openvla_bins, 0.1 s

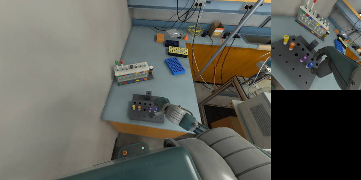R 150 121 664, -1 50 87, -14 -86 49, 29, tips 15 25 124, 24 69 125, 6 69 125, -10 40 66, -22 39 60. Base. Head -13 58. Camera 737, 0 -53 -85

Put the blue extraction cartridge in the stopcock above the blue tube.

127 131 133 128 128 128 78 128 128 128 128 128 128 128 128 128 128 128 128 128 128 128 128 128 128 128 128
